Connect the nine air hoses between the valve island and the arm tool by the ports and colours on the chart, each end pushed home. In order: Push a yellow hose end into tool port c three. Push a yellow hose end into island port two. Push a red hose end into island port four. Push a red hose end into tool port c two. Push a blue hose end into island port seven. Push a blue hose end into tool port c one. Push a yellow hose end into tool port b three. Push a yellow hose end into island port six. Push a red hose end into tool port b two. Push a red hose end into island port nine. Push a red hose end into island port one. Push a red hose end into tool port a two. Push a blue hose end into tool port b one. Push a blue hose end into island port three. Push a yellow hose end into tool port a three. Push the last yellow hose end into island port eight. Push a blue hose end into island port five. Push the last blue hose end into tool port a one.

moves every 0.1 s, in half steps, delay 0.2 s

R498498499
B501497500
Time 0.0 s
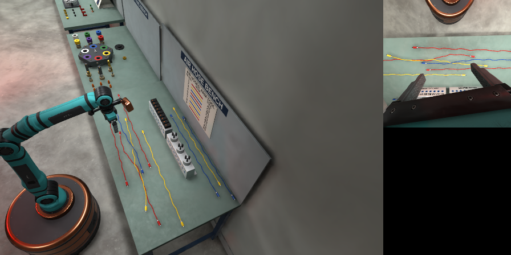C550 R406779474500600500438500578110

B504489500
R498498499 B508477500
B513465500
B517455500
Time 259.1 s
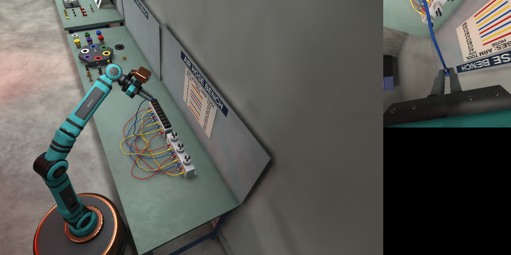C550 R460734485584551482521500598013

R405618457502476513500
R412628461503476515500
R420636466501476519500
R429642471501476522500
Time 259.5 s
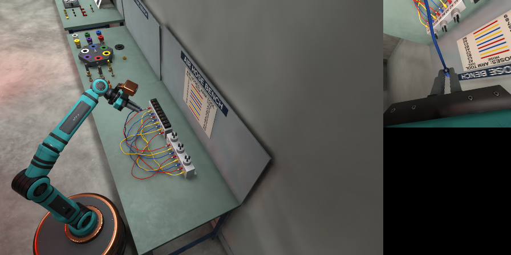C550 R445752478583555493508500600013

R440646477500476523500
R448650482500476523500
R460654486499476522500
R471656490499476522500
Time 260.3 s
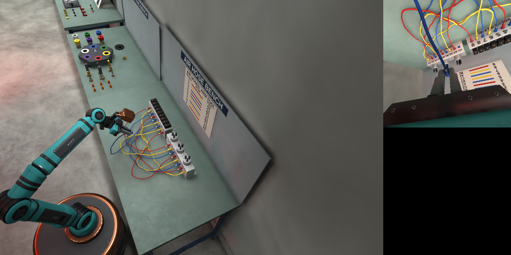C550 R432799474568572512483500598013

R560634532499476506500
R574624540501478503500
R588614548501478498500
R597604551501478498500
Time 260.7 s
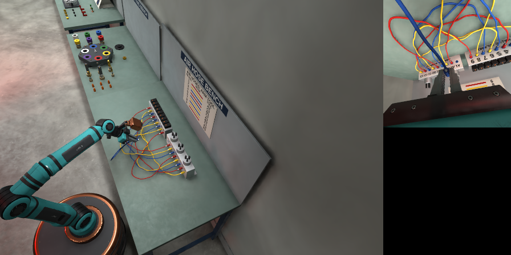C550 R440821478563576519470500595013

R607594555502478497500
R610584557502482497500
R607572555502486497500
R598562550501490498500
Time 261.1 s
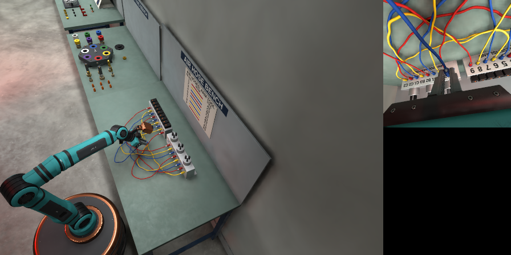C550 R456837487560575527460500591013

R586550543501492498500
R576542537
R564534530
R552528525
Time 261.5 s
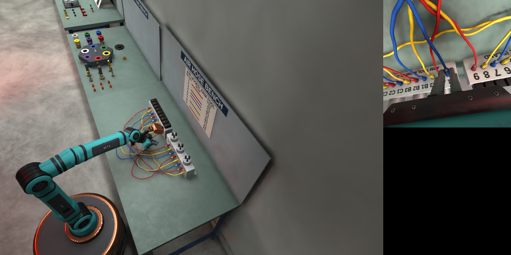C550 R470846494559575530455500589013

R542522519
R531516513
R520510509
R512504507
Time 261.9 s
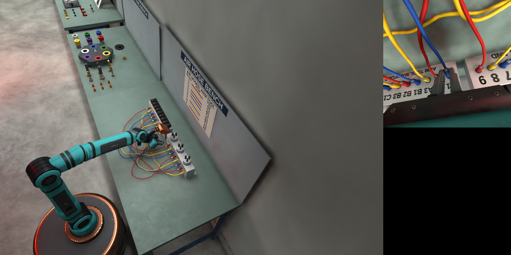C550 R478851498560574530455500589013

hold
R503500502
hold
hold
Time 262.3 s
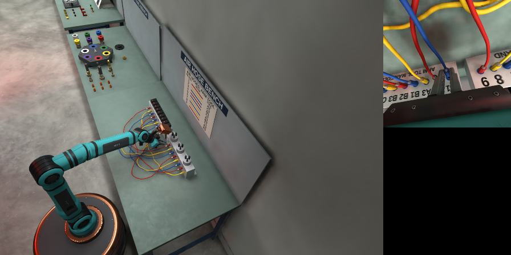C550 R480852499560574530455500589013

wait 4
R499498497
hold
hold
R501498498500500500505
R504498500
R508496502
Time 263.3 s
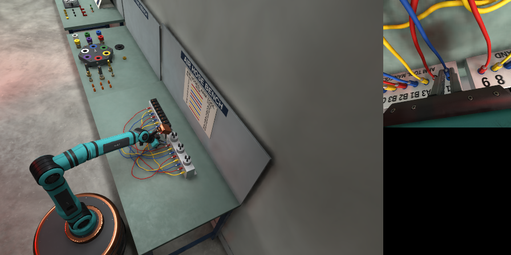C550 R480852499560574530455500589013

R510496503
R510496503
R508496502
R508496502
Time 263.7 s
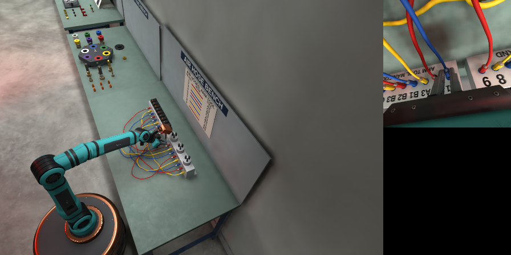C550 R482852499560574530455500589013

R508496502
R510496503
R509496501
R509496501
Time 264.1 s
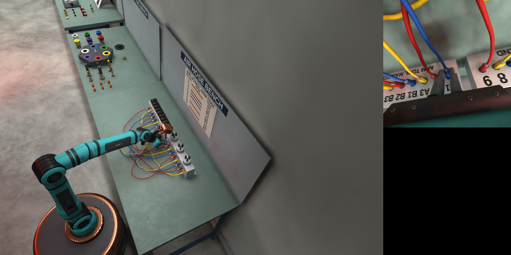C550 R483851500559574530455500589013

R507492500
R509492501
R511492502
R512492503
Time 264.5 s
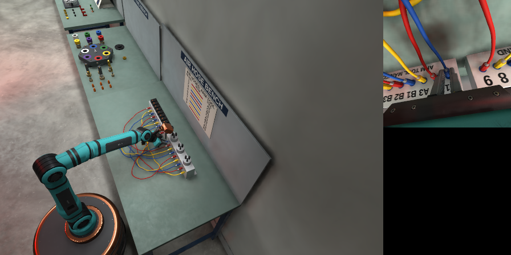C550 R483851500559575530454500589013

R514492504
R516494505
R516494505
R516494505
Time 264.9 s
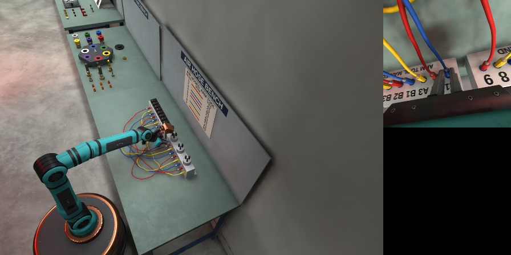C550 R484851501558575530454500589013

R499498497501500498500
R499498497
hold
hold
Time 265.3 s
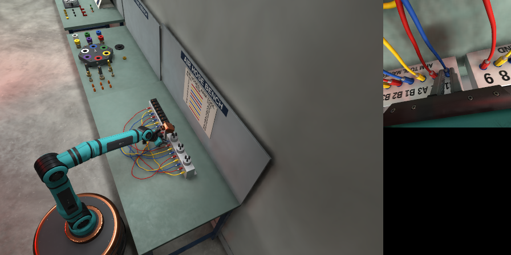C550 R485850501559575530454500589013

hold
hold
R500498496501502498500
R499498495
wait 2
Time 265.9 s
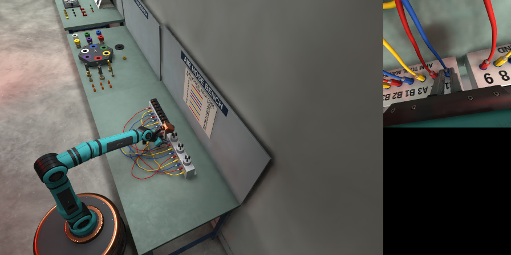C550 R485851501559575531454500589013

hold
R499498497500500500500
hold
hold
hold
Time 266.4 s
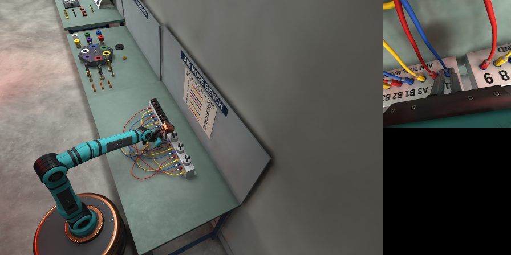C550 R485851501559574531454499589013

R498498499500500500500
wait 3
R499498497500500500515
R499498497500500500508
hold
R493488496
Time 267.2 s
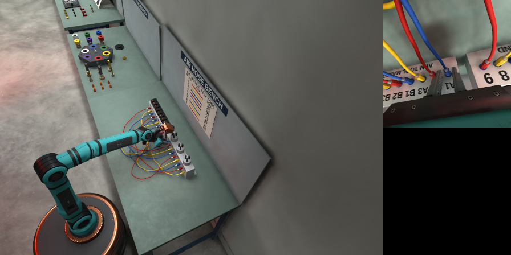C550 R485851501559574531454499589021

R484476491500502500505
R471454483
R458436476500500500540
R444418470500500500540
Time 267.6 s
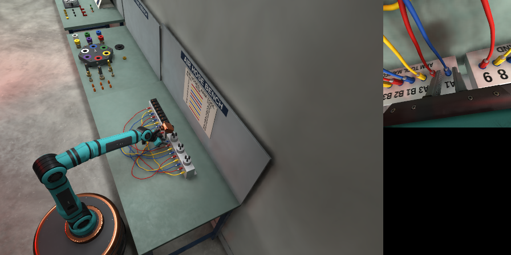C550 R483848500559574531455499589026

R433408464500500500540
R423402461500500500540
R417400459500500500523
R414402457
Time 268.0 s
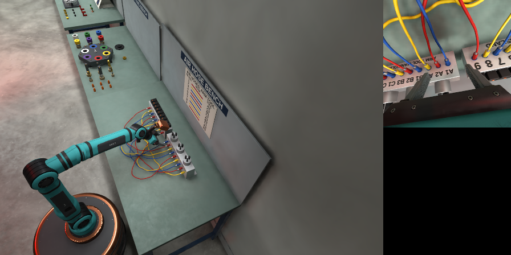C550 R474835495560574531455499589106

R414406457
R420414459
R430426465
R445442471
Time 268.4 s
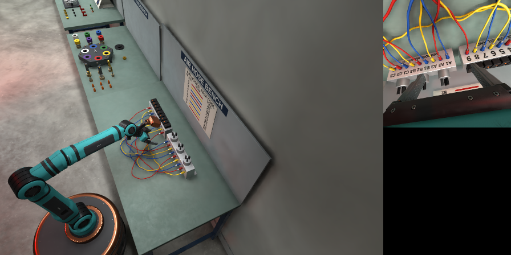C550 R459819488560574531455499589110

R461460480
R475474488
hold
hold
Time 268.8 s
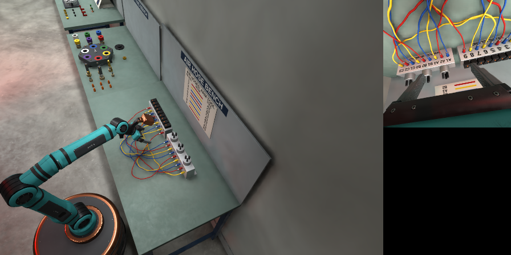C550 R454813485560574531455499589110

hold
hold
hold
hold
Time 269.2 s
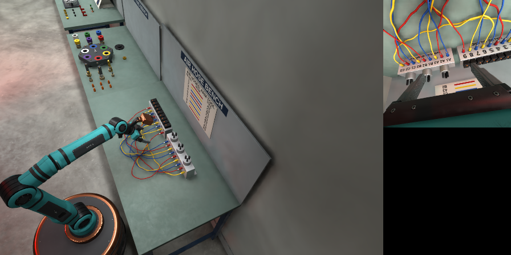C550 R453813485559574531455499589110

hold
hold
hold
hold
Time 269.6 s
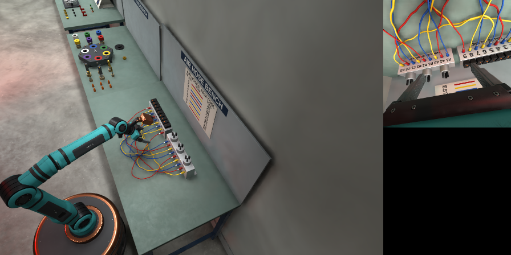C550 R453813485559574531455499589110

hold
hold
hold
hold
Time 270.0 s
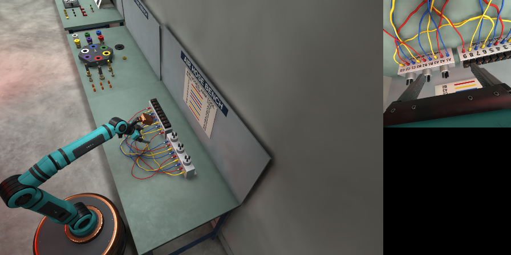C550 R453813485559574531455499589110

done
